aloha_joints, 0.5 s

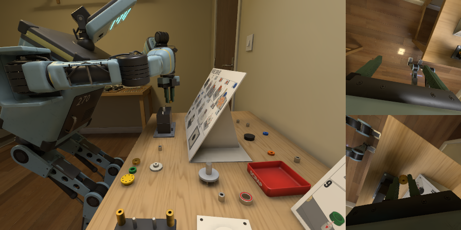R joints 124 -2 -83 77 -91 97 -54, 501 82 111, 0 0 -100, 73 68 0, 23. L joints 137 66 -73 108 105 -115 47, 448 363 248, 0 0 -100, 0 -100 0, 110. Torso joints 301. Base. Camera 570 -757 297, -6 95 -30, 100 5 -5
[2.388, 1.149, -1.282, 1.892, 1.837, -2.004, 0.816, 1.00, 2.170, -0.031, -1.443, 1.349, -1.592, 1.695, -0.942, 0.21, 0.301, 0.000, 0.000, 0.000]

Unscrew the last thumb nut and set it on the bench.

[2.388, 1.149, -1.282, 1.892, 1.837, -2.004, 0.816, 1.00, 2.130, -0.030, -1.469, 1.357, -1.626, 1.663, -0.595, 0.16, 0.301, 0.000, 0.000, 0.000]
